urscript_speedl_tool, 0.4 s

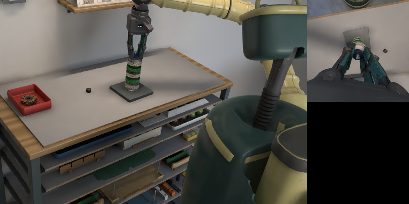R 3 571 1291, 0 100 0, -97 0 -26, 25. Camera 756, 7 52 85, 99 -12 0

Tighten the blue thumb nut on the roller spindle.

speedl(in_tool([0.000, 0.000, 0.000, 0.00, 0.00, 1.59]), a=5)
rq_move(254)
